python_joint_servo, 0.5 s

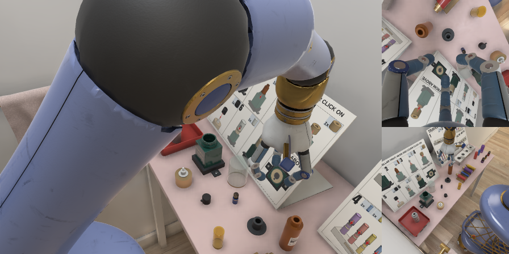R joints 20 33 46 97 -27 61 -81, 518 107 193, 0 0 -100, -42 91 0, 44, tips 0 -30 147, 26 15 147, -26 15 146. Torso joints 505. Base. Camera 223 -201 641, 26 72 -64, 94 -34 -1
arm.servo_j([0.357, 0.580, 0.801, 1.700, -0.465, 1.061, -1.406])
arm.gripper.move(0.044)
arm.move_thumb(0.000, -0.030, 0.147)
arm.move_index(0.026, 0.015, 0.147)
arm.move_middle(-0.026, 0.015, 0.146)
torso.move(0.505)
base.move(0.000, 0.000, 0.000)

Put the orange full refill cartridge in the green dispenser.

arm.servo_j([0.448, 0.661, 0.740, 1.693, -0.523, 0.994, -1.431])
